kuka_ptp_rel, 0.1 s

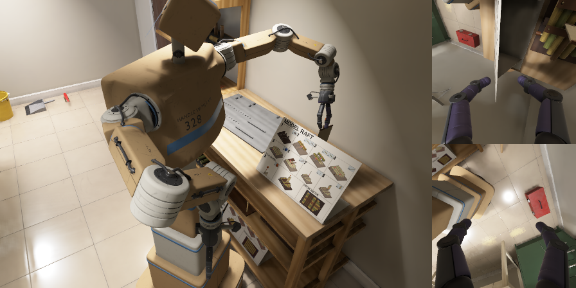R joints 98 38 -124 127 -66 -11 -125, 280 -286 203, -1 -7 -100, 49 -87 5, 119, tips 0 -68 146, 0 67 147. L joints 108 63 -125 72 -54 39 4, 445 440 306, 20 -48 -85, 28 86 -42, 48, tips 0 33 146, 0 -32 146. Torso joints 670. Base. Camera 539 -728 1010, -38 70 -60, 88 48 1

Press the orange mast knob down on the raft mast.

R: PTP_REL {A1 -0.01, A2 0.00, A3 0.00, A4 -0.10, A5 0.02, A6 0.05, A7 -0.09}
R: GRIP(119.1)
L: PTP_REL {A1 1.22, A2 3.10, A3 1.28, A4 4.35, A5 -0.79, A6 -5.61, A7 4.21}
L: GRIP(48.8)
